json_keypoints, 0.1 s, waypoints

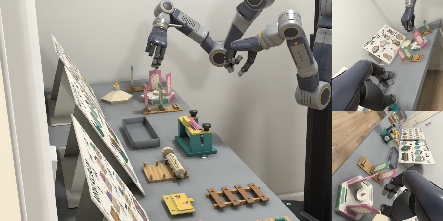R 473 -368 145, 34 -7 -94, 38 92 7, 16, tips 15 31 125, 24 63 126, 6 63 126, -10 40 66, -21 39 59. L 441 130 210, 17 -29 -94, -47 81 -34, 16, tips 15 -31 125, 23 -63 126, 7 -62 125, -10 -40 66, -21 -39 59. Base. Camera 1459 1535 630, -45 -84 -30, -87 48 -4
{"right": {"points": [431.8, -359.8, 257.8, 465.8, -385.1, 144.1, 479.4, -351.4, 146.5], "thumb": [14.5, 31.4, 124.7], "index": [23.7, 62.6, 125.8], "middle": [5.9, 63.0, 126.0], "ring": [-9.7, 40.1, 65.8], "little": [-21.2, 38.6, 59.1]}, "left": {"points": [420.6, 165.3, 322.9, 432.4, 144.7, 203.8, 449.6, 115.2, 216.2], "thumb": [14.9, -31.2, 124.7], "index": [23.4, -62.8, 125.9], "middle": [6.8, -62.3, 124.7], "ring": [-9.7, -40.2, 65.6], "little": [-21.4, -38.6, 59.1]}, "base": [0.0, 0.0, 0.000]}

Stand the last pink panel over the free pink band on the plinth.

{"right": {"points": [448.3, -338.3, 261.3, 476.4, -369.5, 147.4, 495.6, -337.8, 149.5], "thumb": [14.5, 31.5, 124.7], "index": [23.7, 63.6, 125.8], "middle": [5.8, 63.1, 126.0], "little": [-21.0, 38.6, 59.3]}, "left": {"points": [421.9, 165.4, 322.4, 433.2, 145.4, 203.2, 450.7, 115.2, 215.7], "thumb": [14.8, -31.1, 124.7], "index": [23.9, -63.2, 125.7], "middle": [6.8, -62.7, 124.7], "ring": [-9.8, -40.2, 65.7], "little": [-20.7, -38.8, 58.2]}, "base": [-0.2, -0.5, 0.000]}
